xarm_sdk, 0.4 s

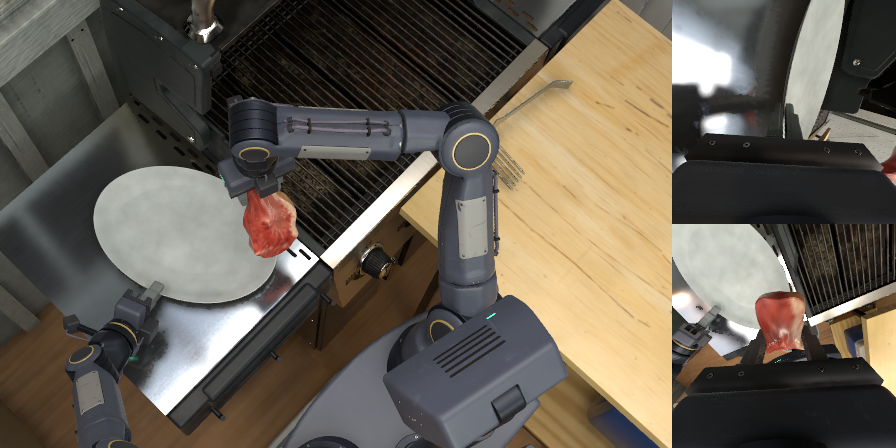R 453 -104 248, -1 0 -100, -35 -94 0, 48. L 519 107 27, 28 -79 -54, 19 -51 84, 3. Camera 36 254 1605, 20 -28 -94, -73 -68 5
right.set_servo_cartesian([453.5, -104.4, 248.4, -179.9, 0.4, -20.3])
right.set_gripper_position(374)
left.set_servo_cartesian([519.2, 106.9, 27.0, 123.0, 0.1, 19.7])
left.set_gripper_position(20)

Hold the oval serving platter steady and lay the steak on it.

right.set_servo_cartesian([482.1, -52.2, 210.8, -179.6, 0.4, 3.8])
right.set_gripper_position(350)
left.set_servo_cartesian([519.5, 108.2, 26.2, 123.0, 0.1, 19.8])
left.set_gripper_position(0)
